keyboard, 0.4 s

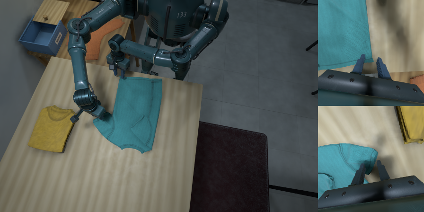R -282 830 235, -4 100 -8, -90 0 43, 34. L -191 831 477, -11 97 -24, -91 0 42, 34. Base. Camera 884, 4 94 33, 100 -4 0

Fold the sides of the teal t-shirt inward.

R> f10 i1 e1 L> d1 f9 w1 i1 q2
